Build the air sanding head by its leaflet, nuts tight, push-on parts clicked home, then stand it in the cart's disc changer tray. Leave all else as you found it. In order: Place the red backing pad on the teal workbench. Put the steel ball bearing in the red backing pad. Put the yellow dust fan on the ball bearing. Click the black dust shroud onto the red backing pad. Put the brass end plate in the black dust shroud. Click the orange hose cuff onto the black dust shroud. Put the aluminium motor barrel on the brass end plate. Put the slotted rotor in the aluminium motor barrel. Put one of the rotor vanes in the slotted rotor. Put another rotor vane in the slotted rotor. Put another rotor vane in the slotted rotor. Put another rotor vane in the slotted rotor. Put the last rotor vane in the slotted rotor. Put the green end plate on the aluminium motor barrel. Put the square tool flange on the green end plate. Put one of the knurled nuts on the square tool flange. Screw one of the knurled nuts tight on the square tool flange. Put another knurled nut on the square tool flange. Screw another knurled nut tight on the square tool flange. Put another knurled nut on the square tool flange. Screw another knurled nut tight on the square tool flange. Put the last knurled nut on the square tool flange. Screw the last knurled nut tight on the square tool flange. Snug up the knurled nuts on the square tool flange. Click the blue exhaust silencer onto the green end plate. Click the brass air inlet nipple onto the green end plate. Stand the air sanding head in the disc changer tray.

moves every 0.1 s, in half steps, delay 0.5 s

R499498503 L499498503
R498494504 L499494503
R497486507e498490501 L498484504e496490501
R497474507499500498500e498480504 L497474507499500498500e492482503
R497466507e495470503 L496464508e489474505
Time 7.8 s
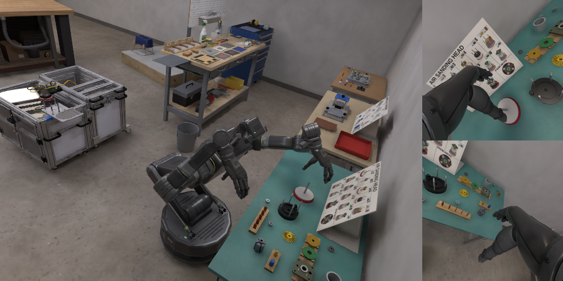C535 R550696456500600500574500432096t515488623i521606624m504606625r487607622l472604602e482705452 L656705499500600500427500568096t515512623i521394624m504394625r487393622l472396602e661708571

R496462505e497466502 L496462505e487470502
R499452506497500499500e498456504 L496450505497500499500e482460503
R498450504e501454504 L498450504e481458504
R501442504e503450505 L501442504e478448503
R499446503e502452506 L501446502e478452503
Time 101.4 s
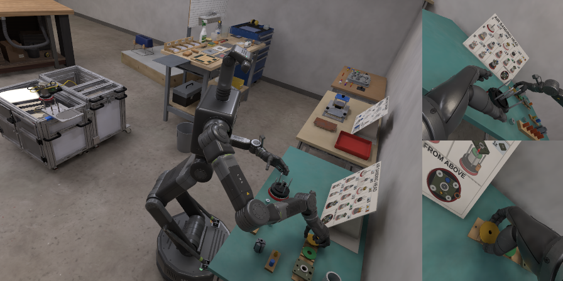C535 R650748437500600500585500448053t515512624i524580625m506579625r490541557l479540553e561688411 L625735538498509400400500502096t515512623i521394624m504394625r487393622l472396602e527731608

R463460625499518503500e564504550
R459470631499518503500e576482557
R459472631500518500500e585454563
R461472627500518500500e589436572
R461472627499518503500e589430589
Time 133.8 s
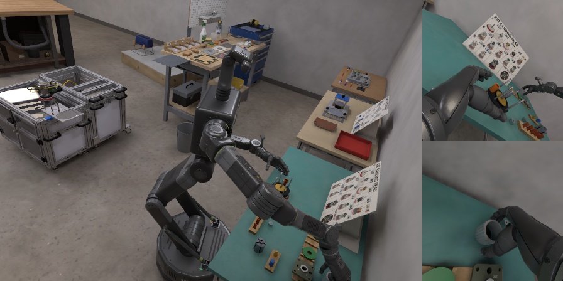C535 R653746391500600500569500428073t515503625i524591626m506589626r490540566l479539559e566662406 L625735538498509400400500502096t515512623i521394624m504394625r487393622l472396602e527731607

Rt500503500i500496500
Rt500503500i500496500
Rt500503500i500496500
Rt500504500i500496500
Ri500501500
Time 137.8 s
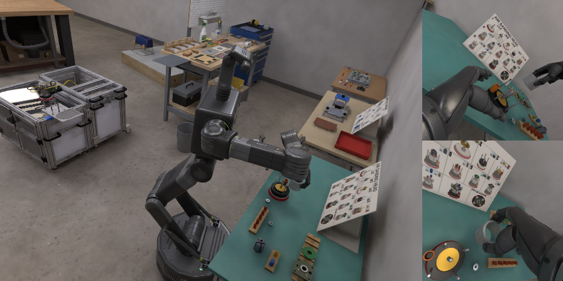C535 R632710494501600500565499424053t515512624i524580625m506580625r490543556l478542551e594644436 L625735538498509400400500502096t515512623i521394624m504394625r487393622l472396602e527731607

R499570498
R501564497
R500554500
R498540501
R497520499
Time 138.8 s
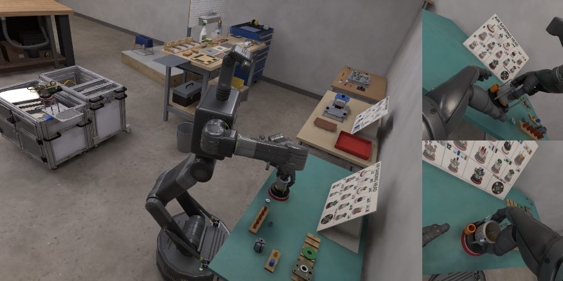C535 R628733514500600500564500423053t515512624i524580625m506580625r490543556l478542551e603654461 L625735538498509400400500502096t515512623i521394624m504394625r487393622l472396602e527731607

hold
R499498496
hold
hold
hold
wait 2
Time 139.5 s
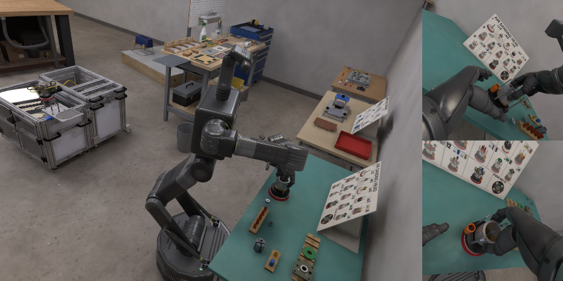C535 R627733513500600500564500423053t515512624i524580625m506580625r490543556l478542551e603655461 L625735538498509400400500502096t515512623i521394624m504394625r487393622l472396602e527731607

R498502497
R497506495t500518498i500490499m500492499
R498506494
R499504496
R501504497
R500506500
hold
R499500498t502518497i498491499
hold
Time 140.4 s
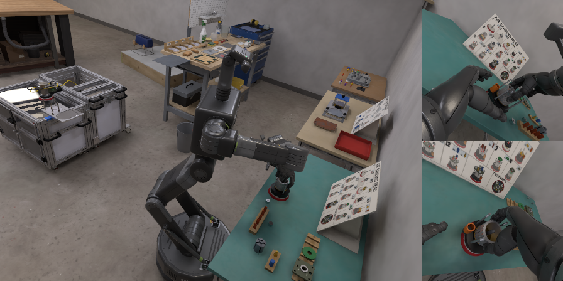C535 R627734513500600500564500423053t515512624i525580625m506580625r490543556l478542551e603656461 L625735538498509400400500502096t515512623i521394624m504394625r487393622l472396602e527731607

hold
hold
hold
hold
Rt501509499i499495499m500496499
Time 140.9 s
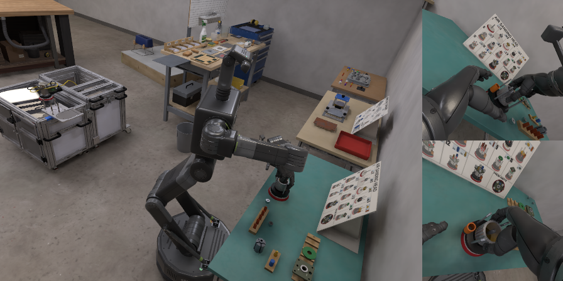C535 R627735513501600500564500423053t514512624i525580625m506580625r490543556l478542551e603656461 L625735538498509400400500502096t515512623i521394624m504394625r487393622l472396602e527731607

Rt499500500i500499500m500499500
Rt500499500i500501500m500501500
Rt500499500i500502500m500502500
R499500498t500499500i500502500m500502500
Rt500498500i500503500m500503500
Rt500493500i500508500m500508500r500499504l500499503
Rt500492500i499508500m500509500
Ri499506500m500506500r500498507l501498506
Rt501498500l501499503
Rr500501503
Rr500500502l500500502
Rr500500502
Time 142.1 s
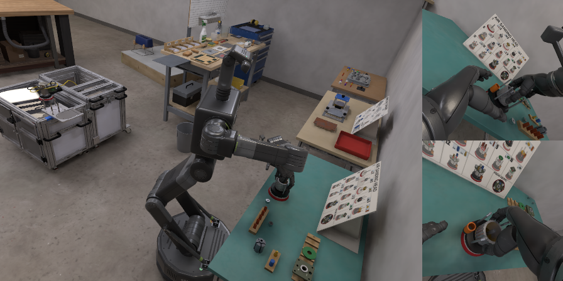C535 R627735513500600500564500423063t514508624i525585625m506585626r490543557l478541551e603656461 L625735538498509400400500502096t515512623i521394624m504394625r487393622l472396602e527731607

Rr500499502
Rl501500502
Rr500499501
hold
R499488498
R499468498
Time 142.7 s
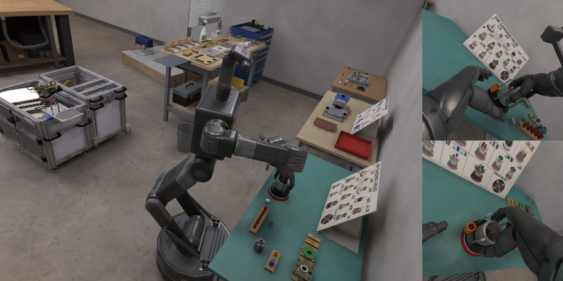C535 R627735513500600500564500423074t515502624i524591625m506591626r490541565l478539558e603656461 L625735538498509400400500502096t515512623i521394624m504394625r487393622l472396602e527731607

R499444498
R499422498
R488424479500506500500
R468446440500518500500
R453478404501530502500
R448504383501536502500e469480417
R447518378498538501500e465454429
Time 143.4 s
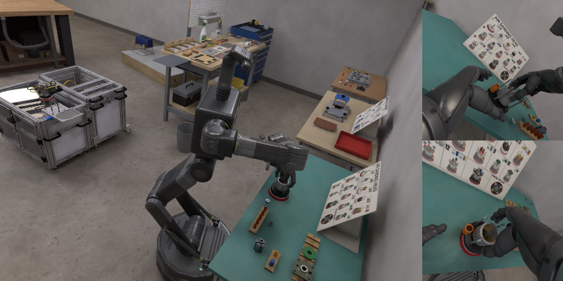C535 R627729513501600500564500423074t515502624i524591625m506591626r490540566l479539559e603652460 L625735538498509400400500502096t515512623i521394624m504394625r487393622l472396602e527731607

R447520378498540501500e460462428
R446520377499540503500
R446522377501538502500
R446524372498540501500
R444522373498540501500
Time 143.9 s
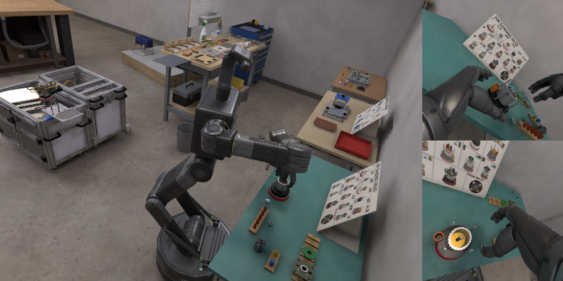C535 R619719496501600500549500413074t515502624i524591625m506591626r490540566l479539559e598644445 L625735538498509400400500502096t515512623i521394624m504394625r487393622l472396602e527731607

R443518376498538501500
R443518379500538500500
R445520385498536501500
R449524394498534501500
R462526417498528501500
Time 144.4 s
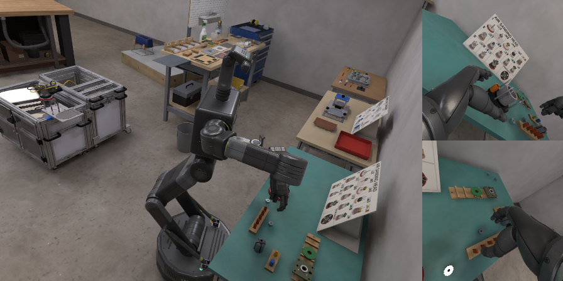C535 R605724463500600500515500401074t515502624i524591625m506591626r490540566l479539559e583641422 L625735538498509400400500502096t515512623i521394624m504394625r487393622l472396602e527731607

R477528445498518501500
R489522471498510501500e475522488
hold
hold
R502496503499500498500
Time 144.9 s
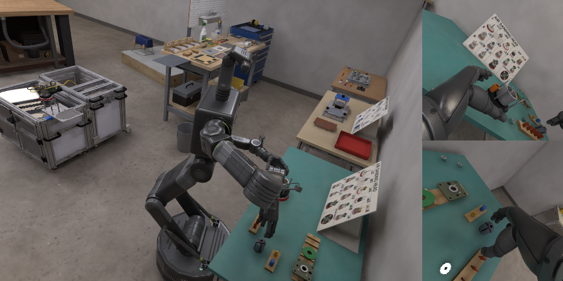C535 R590730431500600501481501402074t515502624i524591625m506591626r490540566l479539559e556646401 L625735538498509400400501502096t515512623i521394624m504394625r487393622l472396602e527731607

hold
hold
Rt500507500i500494500m500495500
Rt500512500i500488500m500489500
Rt500513500i500488500m500488500
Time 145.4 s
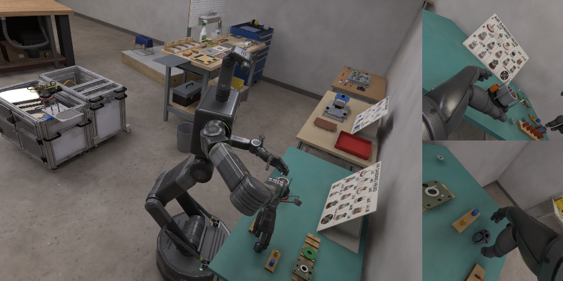C535 R586735423499600500472500404074t515502624i524591625m506591626r490540566l479539559e549650397 L625735538498509400400500502096t515512623i521394624m504394625r487393622l472396602e527731607

Rt500512500i500488500m500488500
Rt500503500i500498500m500498499
Rt501515498i499492499m500493498r500501498l500500498
Rt500501500i500497500m500496500r500501500l500499500
Rt499501500r500500501l500500501
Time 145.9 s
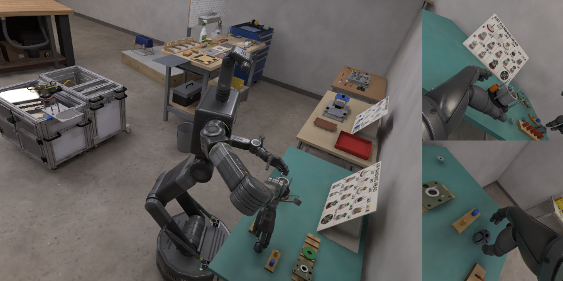C535 R586735424500600500472500404057t515511624i524582625m506583626r490540566l479539559e549650397 L625735538498509400400501502096t515512623i521394624m504394625r487393622l472396602e527731607

Rt500509498i500495499m500495499r500500499l501500500
Rt500499500i500499500m500499500r500499500l500500501
hold
Ri500503501m500502501r500500501
hold
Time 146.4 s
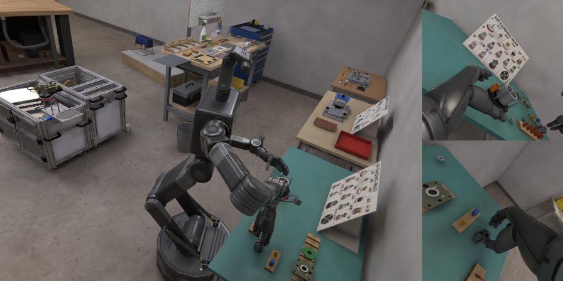C535 R586735424500600500472500404035t516523624i523572625m506573625r490541565l479539559e549650397 L625735538498509400400501502096t515512623i521394624m504394625r487393622l472396602e527731607

Rl501500500
hold
hold
hold
R505500504
hold
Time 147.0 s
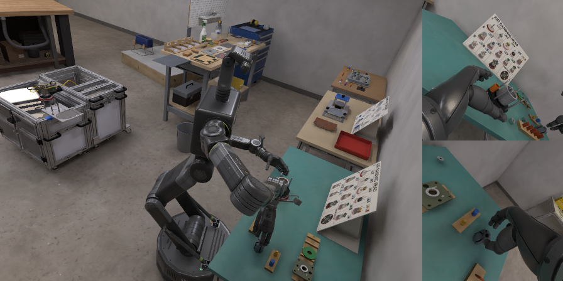C535 R586735424500600500472500404036t515521624i523572626m506572625r490540566l479539560e549650397 L625735538498509400400501502096t515512623i521394624m504394625r487393622l472396602e527731607

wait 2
R502510506
R502522510
R504524509
R505520504
R503512501
hold
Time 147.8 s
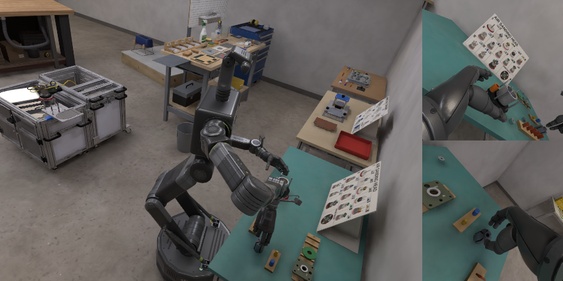C535 R587735424500600500472500404036t515521624i523572626m506572625r490540566l479539560e550650398 L625735538498509400400500502096t515512623i521394624m504394625r487393622l472396602e527731607

hold
hold
R501498502t500504501i500495500m500495500
hold
Rt500505500i500494500m500495500
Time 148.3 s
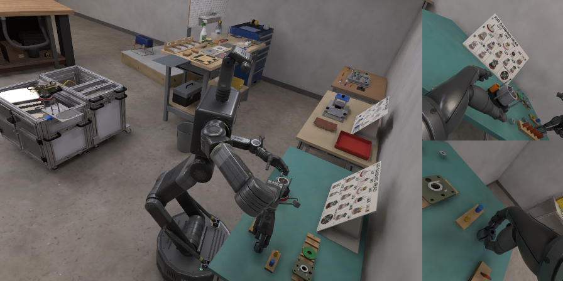C535 R587740425500600500472500404036t515521624i523572626m506572625r490540566l479539560e553652399 L625735538498509400400500502096t515512623i521394624m504394625r487393622l472396602e527731607

Rt500506500i500494500m500495500
Rt500506500i500494500m500495500
Ri500494500m500499500
Rt499505500i500494500m500501500
Rt499505500i500494500
Rt500505500i500494500
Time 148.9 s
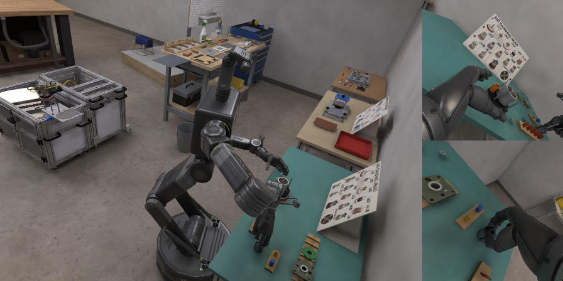C535 R587740425500600500472500404028t515525625i523567626m506567625r490540566l479539560e553652399 L625735538498509400400501502096t515512623i521394624m504394625r487393622l472396602e527731607

Rt500506500i500493500
Rt500502499m500499499
Rt501509496i499495497m500495498r500500499l500500499
Rt502517493i498492495m499491497r500500497l500500497
Rt503523491i498491495m499489496
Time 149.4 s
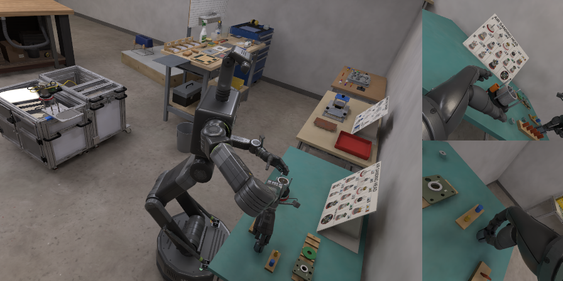C535 R587740425500600500472500404014t515533625i523558626m506565626r490540566l479539560e553652399 L625735538498509400400501502096t515512623i521394624m504394625r487393622l472396602e527731607

Rt501519493r500500497l501500497
Rt500516494m500488496r500500497l501501497
Rm500488495r500500497
Rr500500497l500500498
Rt500517493m500488495r500501497l500500498
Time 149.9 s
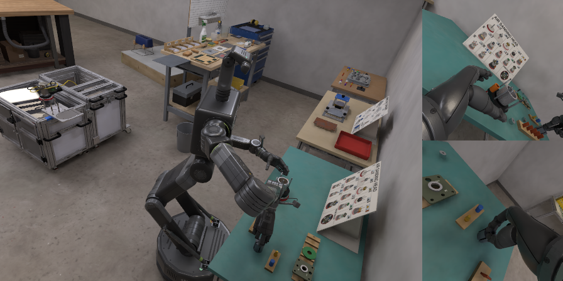C535 R587740425500600500472500404004t516538623i523550624m506565625r490540565l479539559e553652399 L625735538498509400400500502096t515512623i521394624m504394625r487393622l472396602e527731607

Rt500509497i499497499m500494498r500500499l500500499
Rt500501500i500501500m500500501r500500502l500500501
Rt500499500m500501500r500500502
Rt500499500i500502500m500502500
Rt500498500i500502500m500502500
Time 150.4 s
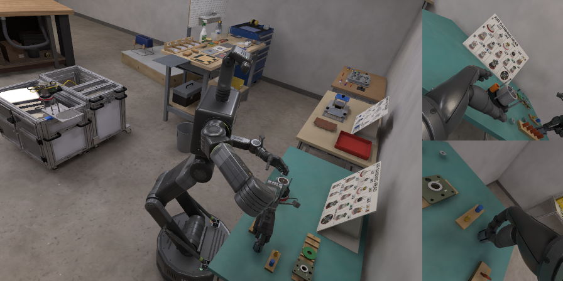C535 R587740425500600500472500404001t516540623i523549623m506564625r490540560l479540555e553652399 L625735538498509400400500502096t515512623i521394624m504394625r487393622l472396602e527731607

Rt500498500i500503500m500503500
Rt499489500i501514501m500508500r500500502l501500502
Rt499488500i501515501l501499502
Ri500513501m500504499r500500502l500500503
Rm500500499r500500502l500500502
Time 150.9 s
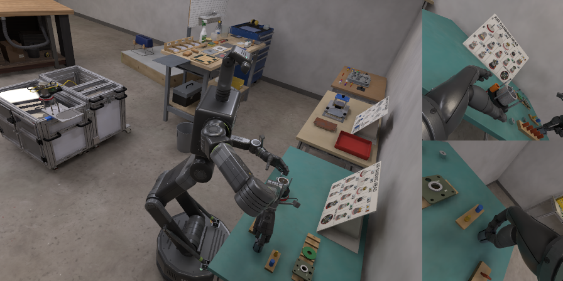C535 R587740425500600500472500404005t517538624i523551624m506566625r490540561l479540555e553652399 L625735538498509400400500502096t515512623i521394624m504394625r487393622l472396602e527731607

Rt499498501m500498500r500500502l500500502
Rm500497501r500500502
R498498501m500497500l500500501
R491498501m500498500r500500501
R491498501
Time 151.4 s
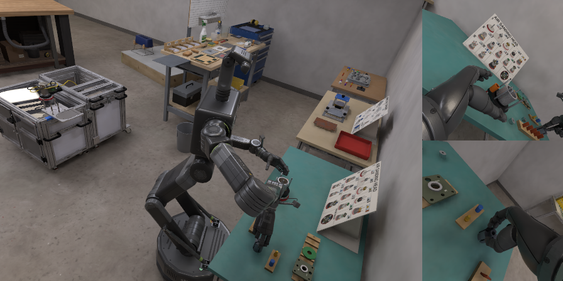C535 R587740425500600500472500404029t516526624i524566625m506573625r490540563l479539557e553652399 L625735538498509400400501502096t515512623i521394624m504394625r487393622l472396602e527731607

Re489508495
hold
R501500502500502500500
R501500502
hold
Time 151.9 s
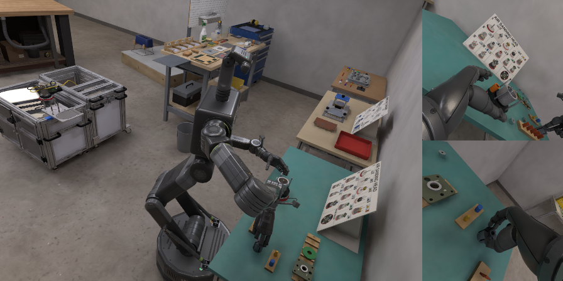C535 R586740425500600500472500404030t515524625i524569625m506570625r491540565l479539559e553652399 L625735538498509400400500502096t515512623i521394624m504394625r487393622l472396602e527731607

Rt500506500i500497501m500495500
hold
Rt500506500i500495500m500495500
Rt500505500i500493500m500495500
Rt500505500i500494500m500495500
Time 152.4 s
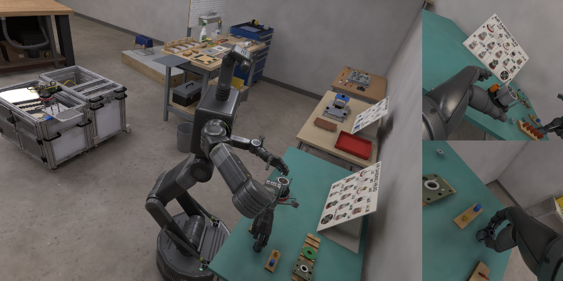C535 R586740425500600500471500404030t515524625i524569625m506570625r491540566l479539559e551653398 L625735538498509400400500502096t515512623i521394624m504394625r487393622l472396602e527731607

Rt500506500i500494500m500495500
Rt500501500i500493500m500499500
Rt500501499i500493499m500500499
Rt500508497i499497498m500496498
Rt502518494i498496497m500492497r499501498l500500498
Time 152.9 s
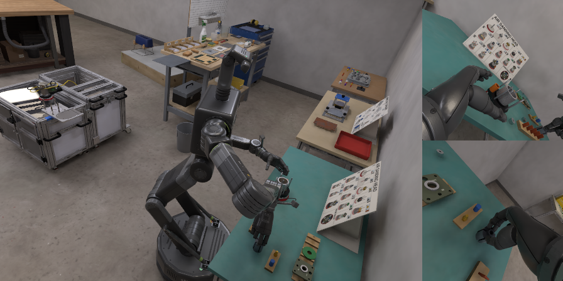C535 R586740425500600500472500404016t515532625i524562626m506563625r491540566l479539559e551653398 L625735538498509400400501502096t515512623i521394624m504394625r487393622l472396602e527731607

Rt502520494i498495498m500490497r500500497l501500497
Ri499494498r500500497
Rt501517495i499493498m499489496r500500497l501501497
Rr500500497
Rt501516494m499489495r500500497l500500498
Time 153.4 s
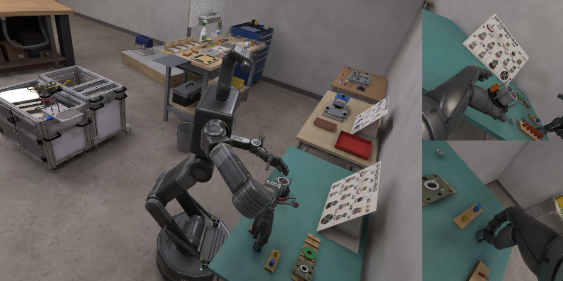C535 R586740425500600500471500404010t515534625i524556625m506561625r490540566l479539559e551653398 L625735538498509400400501502096t515512623i521394624m504394625r487393622l472396602e527731607

Rt501517494r500500497l500500498
hold
Rr500501498l500501498
Rt501518493i498493497m500489495l500501498
Rr499501498
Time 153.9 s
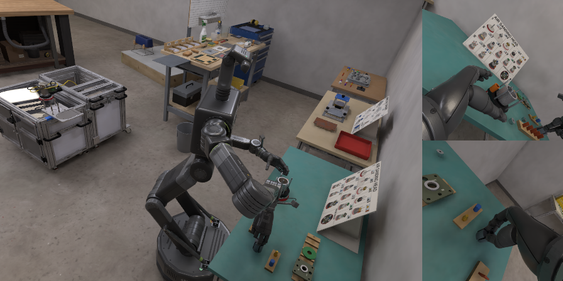C535 R586740425500600500472500404008t515536625i524556625m506561626r490540561l479540555e551653398 L625735538498509400400501502096t515512623i521394624m504394625r487393622l472396602e527731607

Rt501509497i499497499m500494498r500500499
Rt500500501i500500501m499500500r500499501l500499501
Rt500499500i500501500m500501500
Rt500499500i500502500m500502500r500500501
Rt500499499i500502499m500502499
Rt500498500i500503500m500503500
Rt500491500i500510500m500507500r500500502l501500502
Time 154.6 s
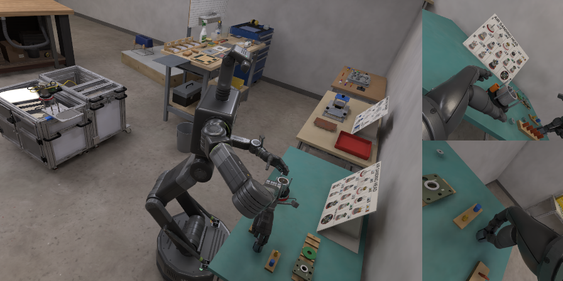C535 R586740425500600500472500404009t515535625i524556625m506561626r490541557l478541551e551653398 L625735538498509400400501502096t515512623i521394624m504394625r487393622l472396602e527731607

Rt500492500i500510500m501506500r500500504l500500502
Rm501502500l500499505
Ri500502500r500500502
Rr500500502l501500504
Rr500500502l501500502
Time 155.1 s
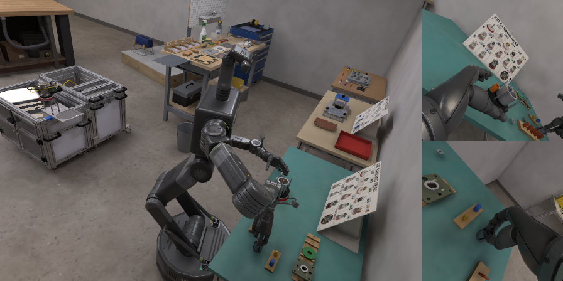C535 R586740425500600500471500404016t515532625i524560625m505565626r490541558l478540553e551653398 L625735538498509400400501502096t515512623i521394624m504394625r487393622l472396602e527731607

hold
Rr500500502l500500501
R500500500
R496502501r500500502
R494502499
hold
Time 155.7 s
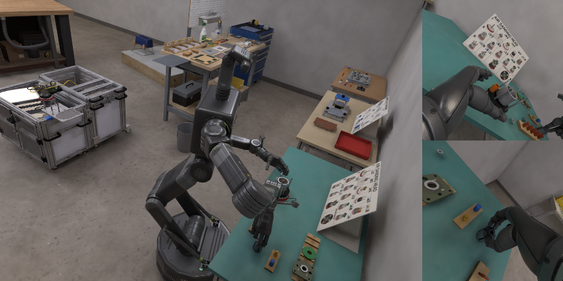C535 R586740425500600500471500404029t515525625i524568625m506569626r491540564l479539559e551653398 L625735538498509400400501502096t515512623i521394624m504394625r487393622l472396602e527731607

Rm500501500
hold
hold
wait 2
Rm500502501
hold
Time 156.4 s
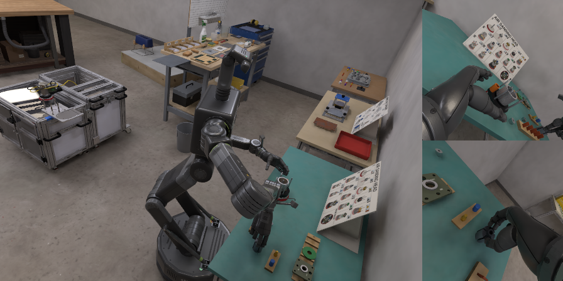C535 R585740425500600500472500404028t515525625i524568625m506567625r491540566l479539560e551654398 L625735538498509400400501502096t515512623i521394624m504394625r487393622l472396602e527731607

hold
Rt500506500i499495500m500496501
hold
Rt500506500i500495500m500495500
Rt500501500i500501500m500495500
Ri500501500m500495500
Rm500495500
Rm500495500
Rt500507498i500498499m500498499
R501502502t500510497i500497499m500498498r500500498l500500498
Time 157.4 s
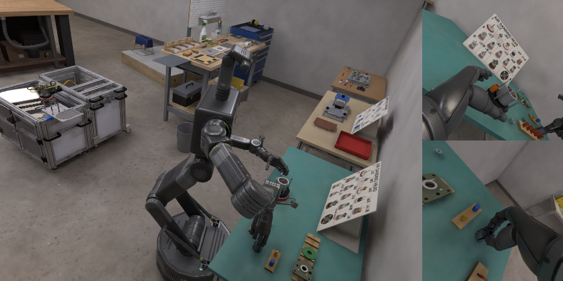C535 R585740425500600500472500404020t515529625i523564625m506564625r491540566l479539560e551653398 L625735538498509400400501502096t515512623i521394624m504394625r487393622l472396602e527731607

Rr499500497
Rt500508498i500498500m500497499l500500497
Ri500498500m500496499r500500498
Rt501508498i499497499m499495498r500501498l501501498
Rt501509498i499497499m499494498r500501498l501501498
Rt501510497i499497499m499494497r500501498
